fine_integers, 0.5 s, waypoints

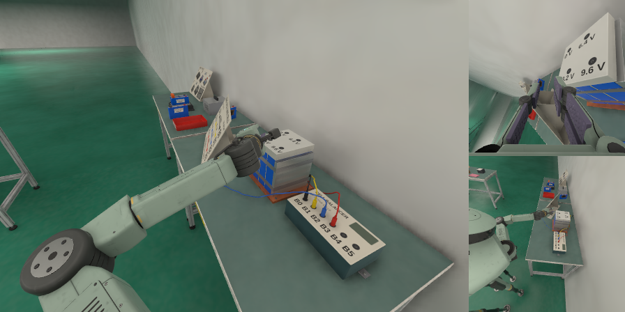R 852 184 279, 98 11 -18, -10 -50 -86, 26. Base. Head 21 32. Camera 239 32 569, 79 31 -52, 36 -93 0
85216,18359,27927,-17615,9053,-13772,2588,0,0,0,3690,5508

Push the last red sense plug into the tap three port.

85224,18377,27870,-17620,9057,-13777,2590,142,4414,-482,3691,5510
